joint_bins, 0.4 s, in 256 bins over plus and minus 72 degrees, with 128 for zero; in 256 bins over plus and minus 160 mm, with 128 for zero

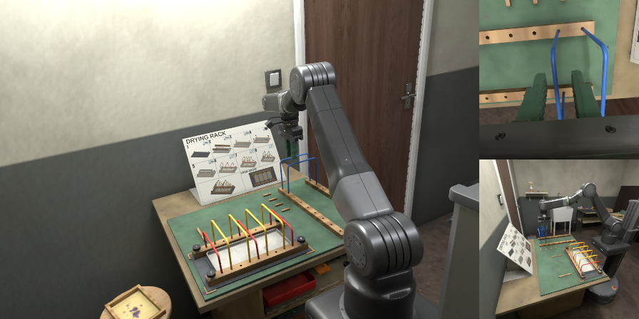R joints 10 54 47 0 80 80, 701 -185 196, 0 0 -100, 100 0 0, 26. Torso joints 459. Base. Camera -362 469 690, 86 -35 -37, -41 -91 -10

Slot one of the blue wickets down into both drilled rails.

128 131 132 128 121 128 60 128 128 128 128
